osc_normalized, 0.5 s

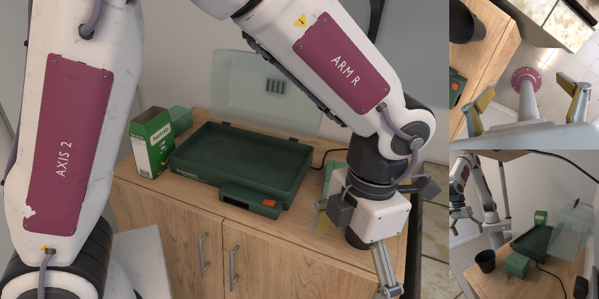R 435 -58 146, 0 0 -100, 0 -100 0, 144. Camera 154 -317 612, 23 79 -56, 96 -30 -2

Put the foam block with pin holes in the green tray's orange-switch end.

[0.098, 0.142, 0.000, -0.006, -0.027, 0.072, -0.61]
